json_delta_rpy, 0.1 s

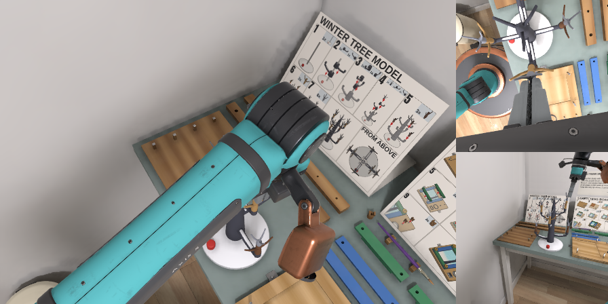R 356 -279 322, 13 6 -99, 47 -88 0, 3. Base. Camera 16 -215 925, 58 -1 -81, -2 -100 0

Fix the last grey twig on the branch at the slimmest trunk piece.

{"arm": {"grip": 0.16}}
